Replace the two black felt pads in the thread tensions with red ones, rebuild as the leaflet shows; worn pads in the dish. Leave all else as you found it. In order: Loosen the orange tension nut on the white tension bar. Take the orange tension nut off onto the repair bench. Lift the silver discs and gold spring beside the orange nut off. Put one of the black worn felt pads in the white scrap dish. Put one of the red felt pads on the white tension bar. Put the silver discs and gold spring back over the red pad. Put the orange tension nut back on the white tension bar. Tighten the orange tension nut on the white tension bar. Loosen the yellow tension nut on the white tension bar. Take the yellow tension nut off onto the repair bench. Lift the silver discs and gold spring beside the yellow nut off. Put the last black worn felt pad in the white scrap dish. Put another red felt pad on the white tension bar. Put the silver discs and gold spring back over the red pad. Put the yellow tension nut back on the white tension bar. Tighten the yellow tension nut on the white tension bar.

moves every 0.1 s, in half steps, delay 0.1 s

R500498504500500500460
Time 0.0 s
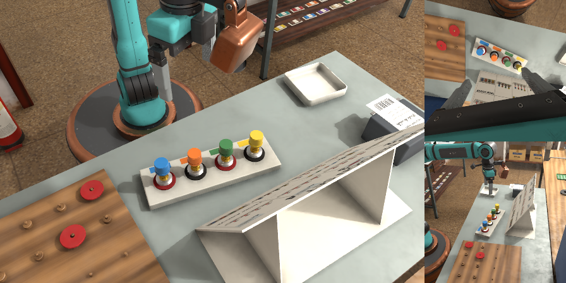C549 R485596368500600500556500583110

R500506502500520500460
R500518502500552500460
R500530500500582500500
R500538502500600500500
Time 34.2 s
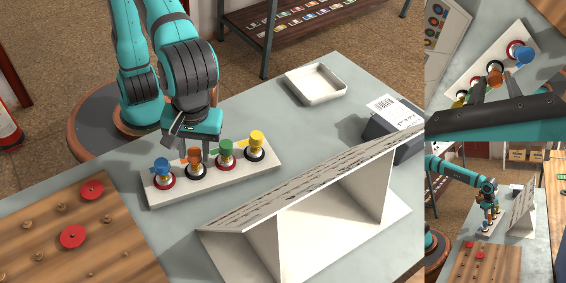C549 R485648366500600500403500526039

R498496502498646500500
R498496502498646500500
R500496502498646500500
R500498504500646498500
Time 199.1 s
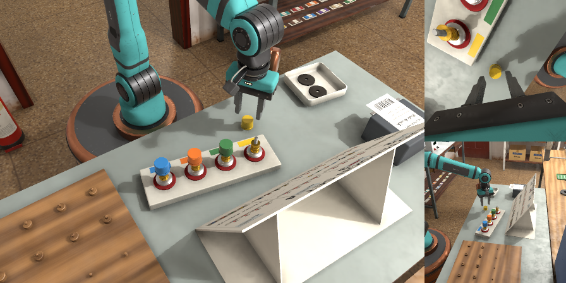C549 R517656406500600500409500541044

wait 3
R498498500
hold
hold
R498498502
hold
hold
R500524502
R500546500
R500554500
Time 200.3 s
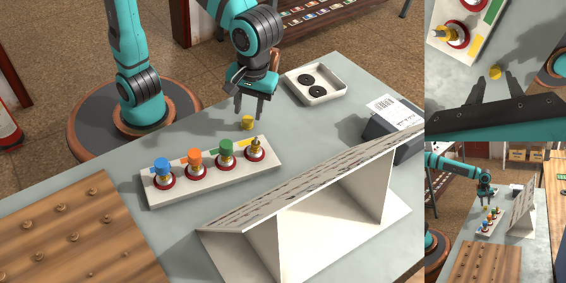C549 R517657406500600500409500541044

R498542500
R498524500
R498512502
hold
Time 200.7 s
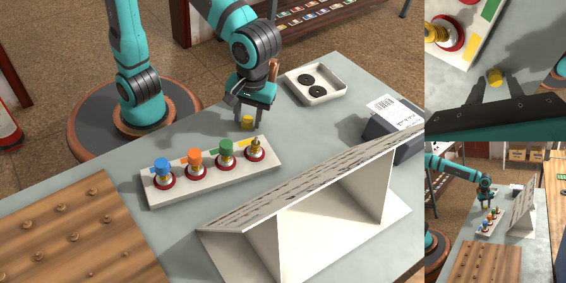C549 R517664406500600500409500541044

R500502502
hold
R500498500498500500460
R500498500498500500460
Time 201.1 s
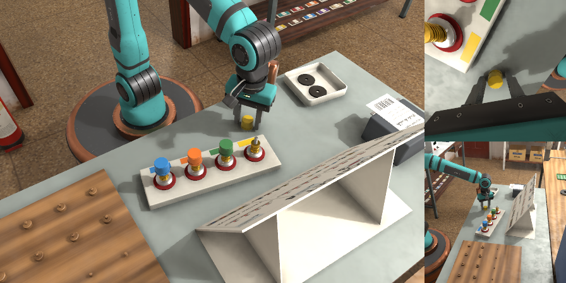C549 R517665406500600500409500541044

R498498500500500500460
R498498502500500500490
R498498502500500500490
R500496502500500500490
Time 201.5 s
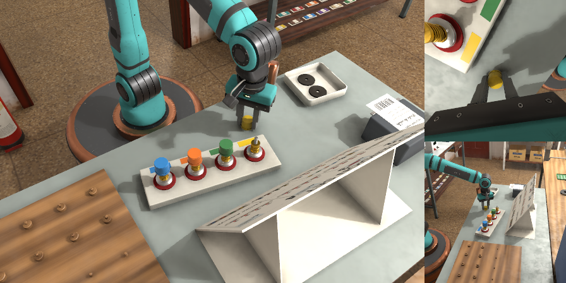C549 R517665406500600500409500541029

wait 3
R498498502
hold
hold
R498472502
R498444500
R498404500
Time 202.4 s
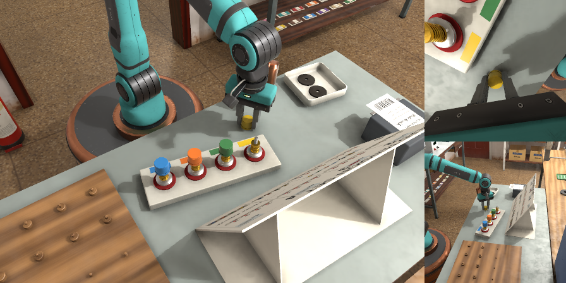C549 R517665406500600500409500541029

R498380498500498500500
R500374486500488500500
R501386470500474500500
R504420440500448500500
